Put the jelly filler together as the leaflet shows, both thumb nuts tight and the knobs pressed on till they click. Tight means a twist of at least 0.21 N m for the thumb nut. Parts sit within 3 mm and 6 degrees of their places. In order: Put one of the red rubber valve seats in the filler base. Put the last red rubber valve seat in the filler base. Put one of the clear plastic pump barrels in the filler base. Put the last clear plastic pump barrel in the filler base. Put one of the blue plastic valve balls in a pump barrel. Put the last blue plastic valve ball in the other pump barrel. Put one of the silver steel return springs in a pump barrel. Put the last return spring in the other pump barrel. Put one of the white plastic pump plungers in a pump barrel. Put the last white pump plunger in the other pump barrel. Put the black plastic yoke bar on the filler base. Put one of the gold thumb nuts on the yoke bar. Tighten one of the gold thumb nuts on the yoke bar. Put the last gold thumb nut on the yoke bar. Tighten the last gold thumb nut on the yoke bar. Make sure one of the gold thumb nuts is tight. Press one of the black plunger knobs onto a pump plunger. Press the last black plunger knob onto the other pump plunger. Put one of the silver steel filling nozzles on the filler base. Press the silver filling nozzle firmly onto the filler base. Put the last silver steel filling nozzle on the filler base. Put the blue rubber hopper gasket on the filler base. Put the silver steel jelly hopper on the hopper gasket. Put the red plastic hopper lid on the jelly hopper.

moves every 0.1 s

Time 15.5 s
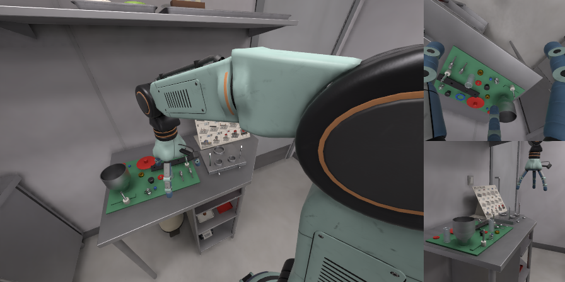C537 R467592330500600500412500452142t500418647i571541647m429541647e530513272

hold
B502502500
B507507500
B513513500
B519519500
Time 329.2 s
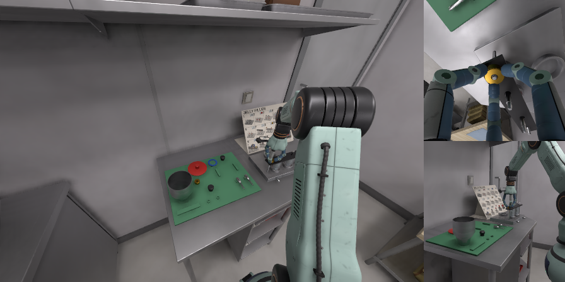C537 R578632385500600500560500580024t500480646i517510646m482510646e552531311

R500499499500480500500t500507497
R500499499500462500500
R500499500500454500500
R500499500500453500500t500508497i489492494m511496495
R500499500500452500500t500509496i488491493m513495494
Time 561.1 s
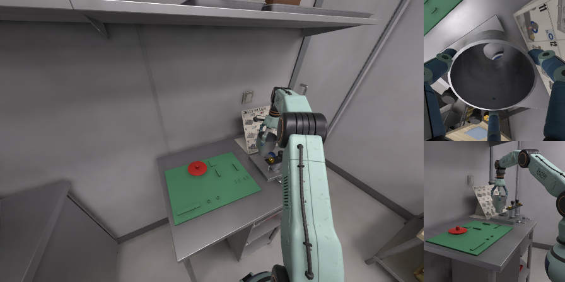C537 R581620415499600500565501576105t500436647i552528647m449528647e557553331

R531500507
R529500506
R520503505
R511505504i480488499m518488499
R507506503
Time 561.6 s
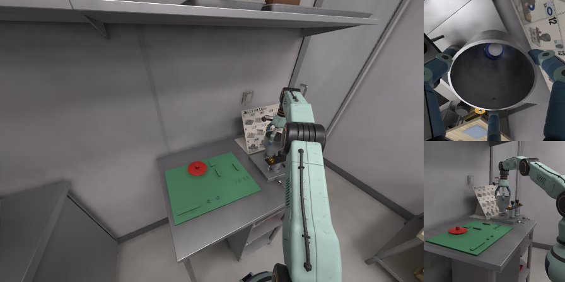C537 R592622418499600500565501576105t500436647i552528647m449528647e565564336

R506505502
R504504501
hold
R500499500
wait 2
R500500500
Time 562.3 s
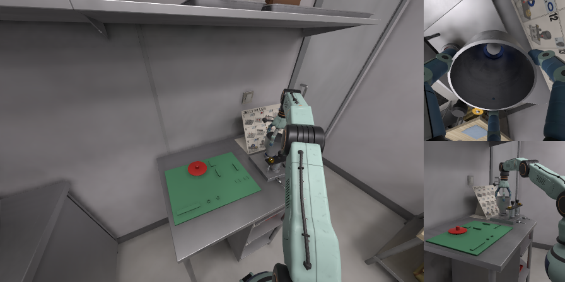C537 R593623419499600500565501576105t500436647i552528647m448528647e566566337

R500501499
R501501499
R501501499
R500502500
R500502500
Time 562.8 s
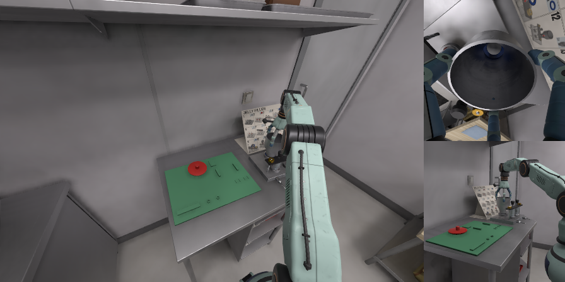C537 R593624419499600500565501576105t500436647i552528647m448528647e566566336

R500502500
R500502499
R500502499
R500502500
R500502500i481487499
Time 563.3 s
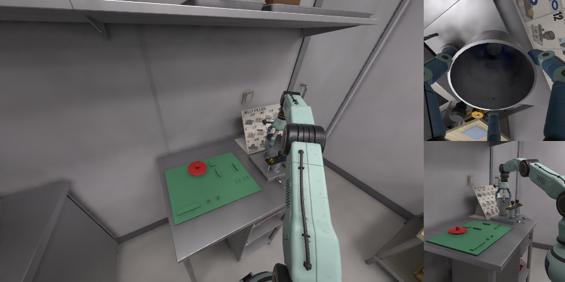C537 R593626419499600500565501576105t500436647i552528647m448528647e566566336

R500502500
hold
hold
hold
R500500500
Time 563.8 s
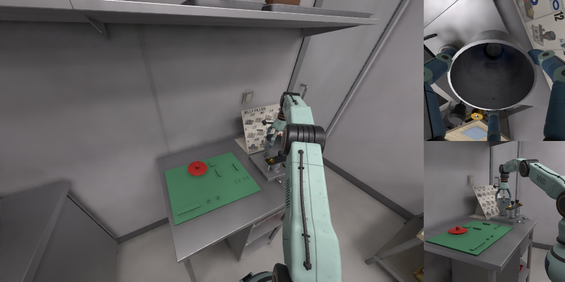C537 R593627419499600500565501576105t500436647i552528647m448528647e566566336

R500502499
R500502499
R500501499
R500502500
R500502500
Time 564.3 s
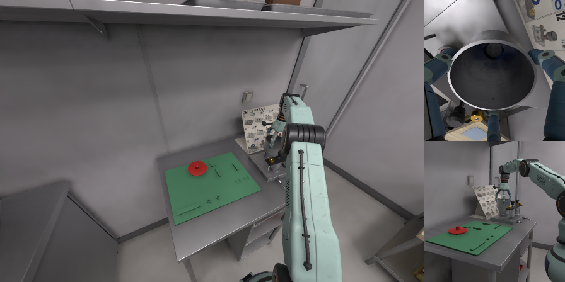C537 R593628419499600500565501576105t500436647i552528647m448528647e566565336

R500502500
R500502500
R500502500
hold
hold
R500504500
R500505500
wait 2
R500503500t500506500i490493500m509494500
R500501500t500501500i500500501m500500501
Rt500498500i502501500m498501500
R500501500t500496500i503502500m496502500
Rt500490500i509505500m490506500
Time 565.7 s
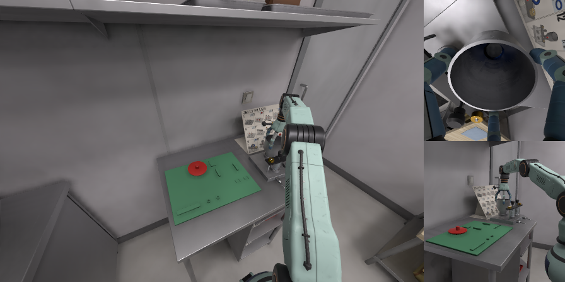C537 R593629419499600500565501576112t500433647i555530647m446530647e566565336

Rt500488499i513509499m487508499
Rt500493499i509507499m491507499
hold
R500498500t500501500i500501500m499501500
R500493500
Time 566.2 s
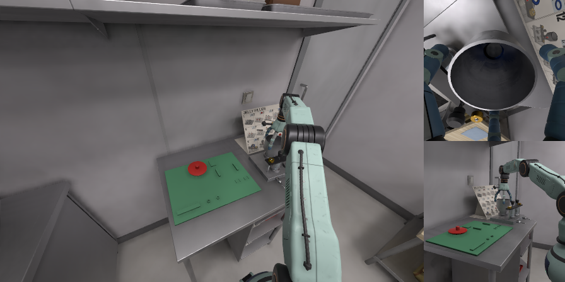C537 R593628419499600500565501576135t500424646i565538646m435537646e566565336

R500487500
R499484500
R499484500
R499484499500500499500
R499485499
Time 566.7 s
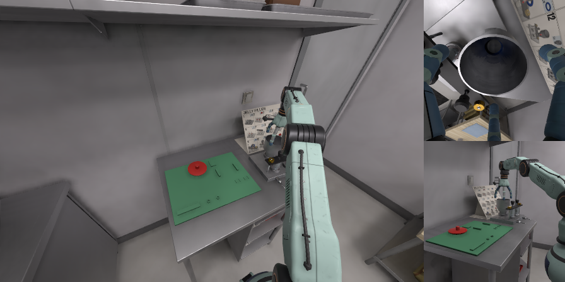C537 R593620418500600500565500576135t500424646i565538647m435537647e566565336

R499490500
R500497500
hold
hold
R489497496t500507500i495497500m506497500
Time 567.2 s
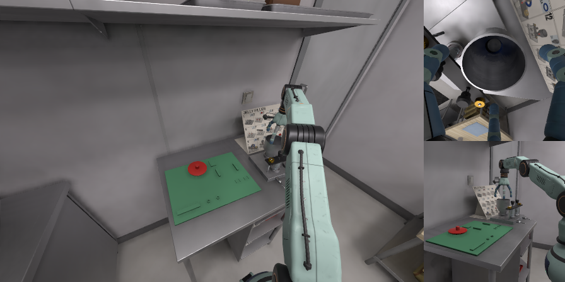C537 R593618418500600500565500576134t500425646i565538647m435537647e566566336

R478494493t500513500i489494500m511494500
R473493491
R471495491t500508500i490494500m510494500
R468497491t500504500i490494500m511494500
R463499490t500504500i490494500m511494500
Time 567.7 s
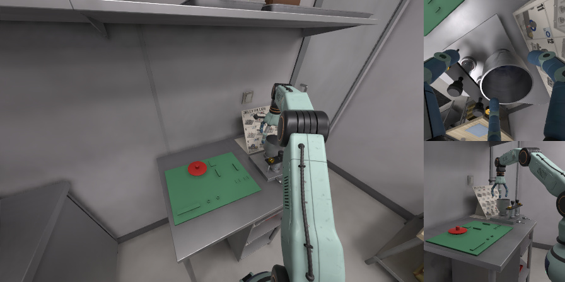C537 R576615414500600500565500576101t500439647i550529647m451528647e557551330

R460501489t500505500i490494500m511494500
R460502489t500507500i490494500m511494500
R460503490t500509500i490494500m510494500
R459503491t500509500i490494500m510494500
R459504491t500509500i490494500m510494500
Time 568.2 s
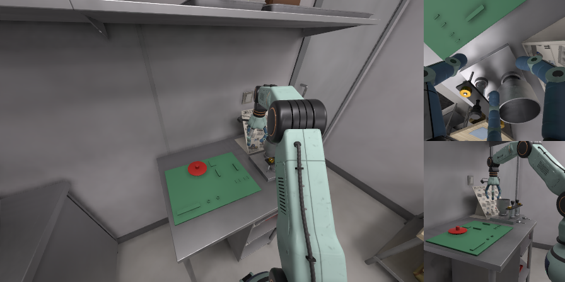C537 R554617408500600500565500576071t500450647i535520647m466520647e546541323

R459505490t500511500i490494500m510494500
R457508491t500512500i491495500m505497500
R454512492t500512500i495498500m504498500
R453515493t500512500i497498500m503499500
R453516493t500503499i494497498m507496498
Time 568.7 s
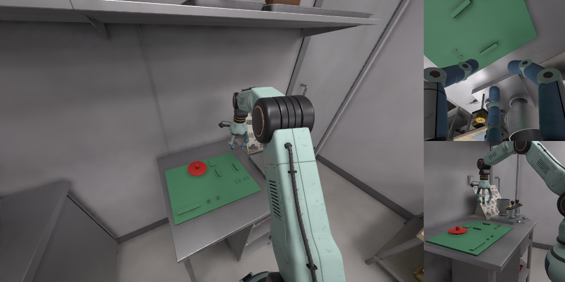C537 R530623404500600500565500576046t500468647i526515647m474515647e535538320

R454516493t500511496i482489493m518489493
R454516493t500504499i496498499m504498499
R454516493t500511497i491495496m509495496
R454517493t500498503i510506504m490506504
R454517493t500497502
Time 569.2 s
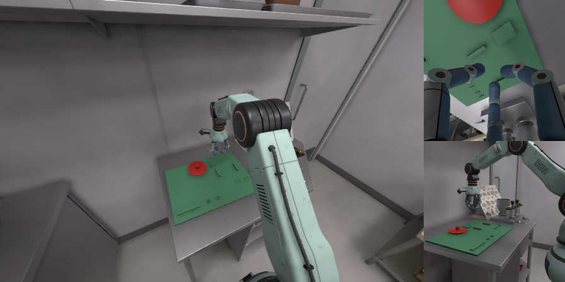C537 R505632400500600500565500576029t500475645i518511644m482511644e525540320

R455516493
R454516493i504502501
R455517493
R465516495
R476514496
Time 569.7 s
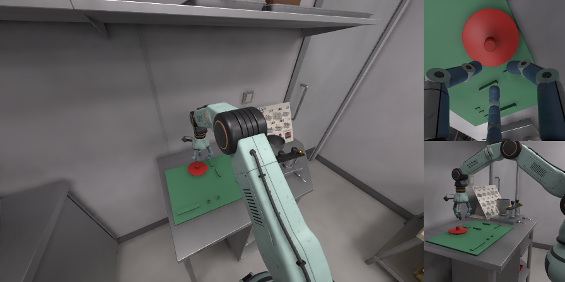C537 R483641397500600500565500576042t500471647i525514647m475515647e514546322

R481513496
R483514496
R489515498
R497515500
R501511500
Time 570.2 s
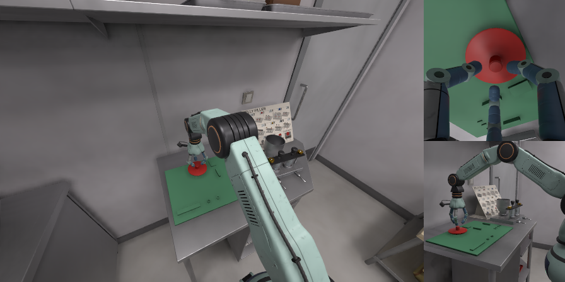C537 R477649396500600500565500576042t500471647i525514647m475515647e510550324

hold
hold
hold
R499503501
R499507502
R499509502
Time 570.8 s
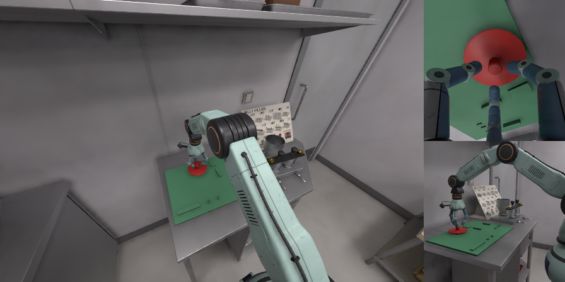C537 R477650397500600500565500576042t500471647i525514647m475515647e510552324

R499508501
R500508500
R500507500
R500506500
R500506500
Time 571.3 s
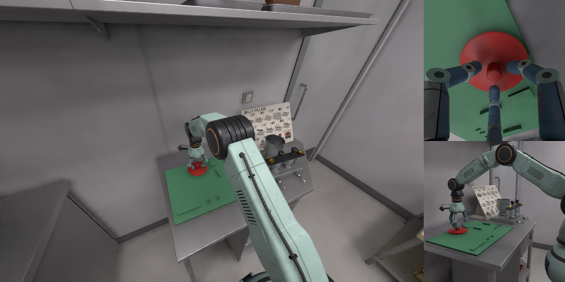C537 R476654397500600500565500576042t500471647i525514647m475515647e509554326

R500506499
R500506499
R500504500
hold
hold
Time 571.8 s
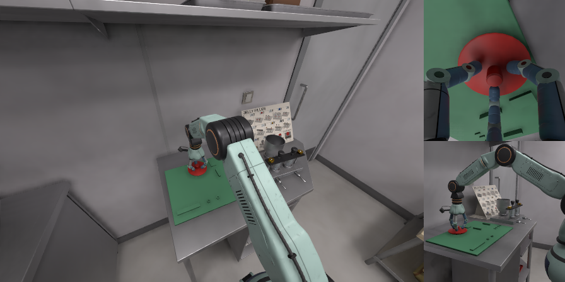C537 R476657397500600500565500576042t500471647i525514647m475515647e509555326

hold
Rt500512500i490494500m511494500
hold
Rt500509500i492496500m508495500
Rt500508497i489494495m511493495
Rt500515492i480488488m520488488
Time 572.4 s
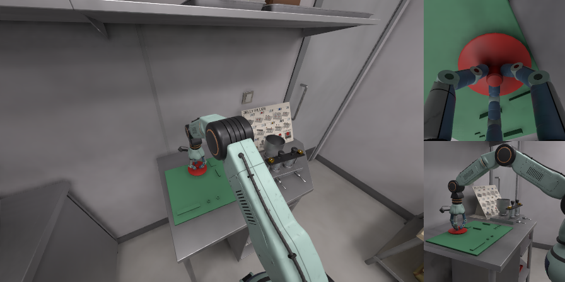C537 R476657397500600500565500576020t500482646i516509646m485509646e509555326

Rt500516491i479488487m521488487
Rt500516492i480488488
Rt500517491i478487486m522488486
Rt500518491i477486485m523487485
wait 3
R500496500t500517491i478486486m522488486
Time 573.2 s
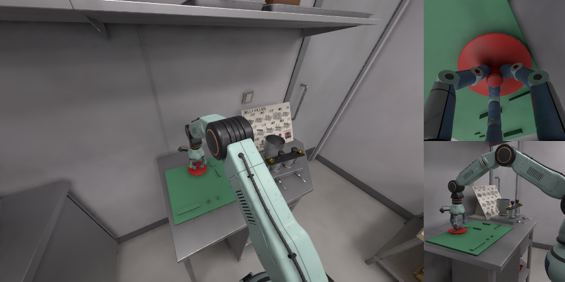C537 R476657397500600500565500576018t500484646i515509646m486508646e509555326

R500492500
R500491500
R500491500
R500491500
R500492500
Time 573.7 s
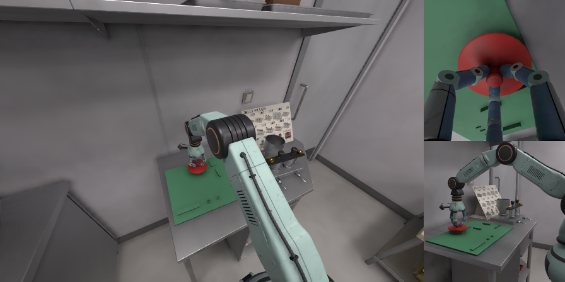C537 R476652397500600500565500576018t500483646i515509646m486508646e509553325

R500495500
Ri479486487m521488487
hold
hold
R509491502
R517481504
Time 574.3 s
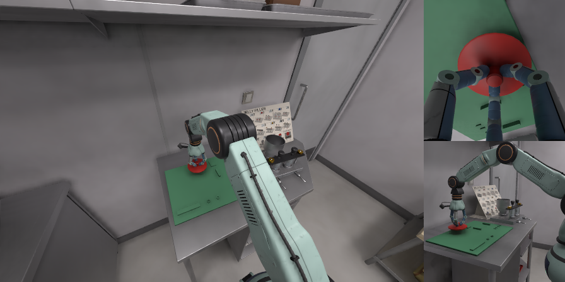C537 R478650397500600500565500576018t500483646i515509646m486508646e510551324

R521476505
R521477505
R521478505
R522479506
R529480506t500516492m520489488
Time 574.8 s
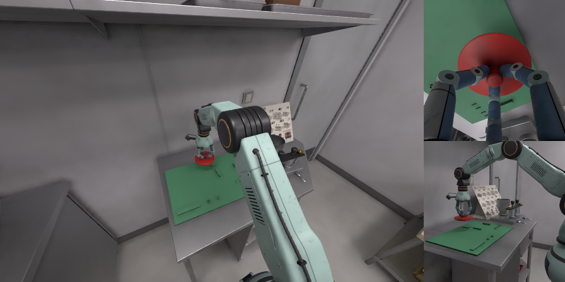C537 R489638400500600500565500576018t500483646i515509646m486508646e517545322

R536480506
R540481505
R541482506
R541483505
R540483505
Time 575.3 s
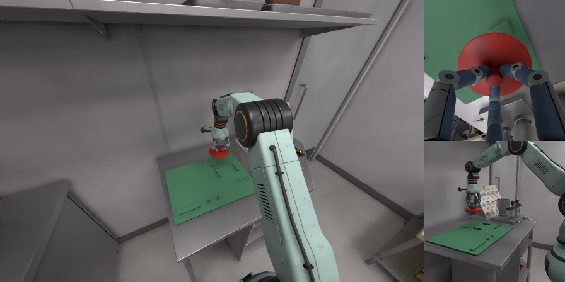C537 R511627403499600500565500576018t500483646i515509646m486508646e526540320

R541482505
R541482505
R540482505i480487487
R540483506
R541484506
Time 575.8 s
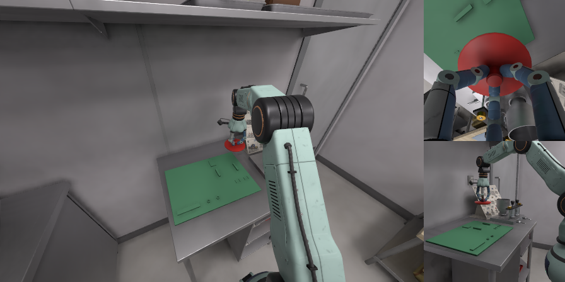C537 R533618405500600500565500576018t500483646i515509646m486508646e536538320

R541486506
R539490506
R539495507
R538498506
R538500507
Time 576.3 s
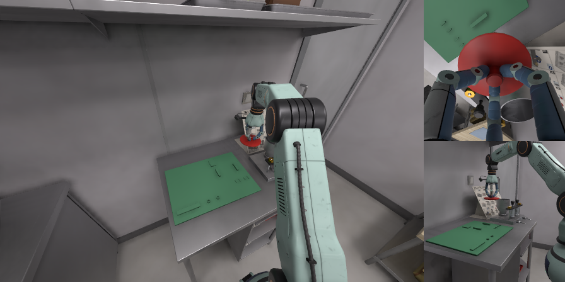C537 R555613408500600500565500576018t500483646i515509646m486508646e545540323

R538499507
R539500507
R538499508
R536500508
R530501507
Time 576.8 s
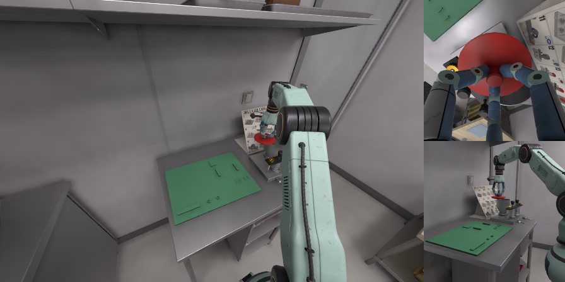C537 R575613412500600500565500576018t500483646i515509646m486508646e555548328

R522501506
R518501506
R517501507
R517502507
R518502507
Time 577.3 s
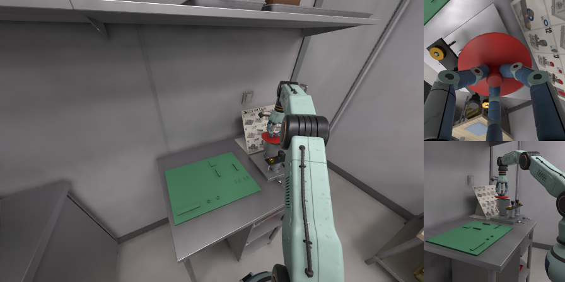C537 R586614416500600500565500576018t500483646i515509646m486508646e561556333

R518501507
R517501507
R511503504
R504504501i480486487m519488488
hold
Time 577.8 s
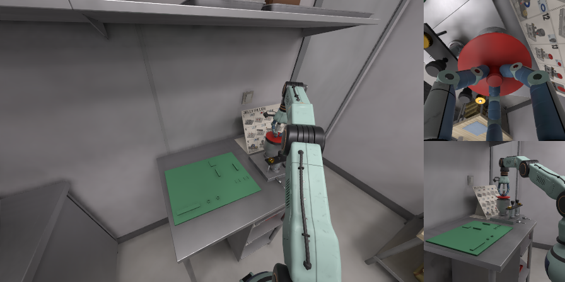C537 R593615418500600500565500576018t500483646i515508646m486508646e566566336

hold
hold
hold
R500502500
R500504500
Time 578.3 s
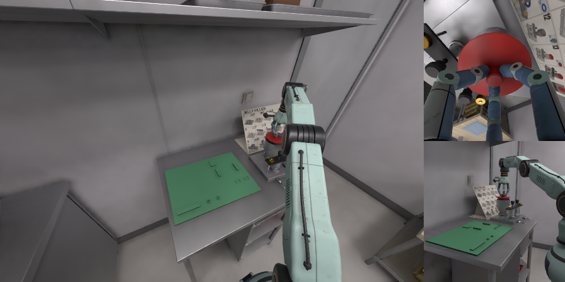C537 R593616418500600500565500576018t500483646i515508646m486508646e566566336

R500504500
R500504500
R500504500
R500504500
R500504500m518489489
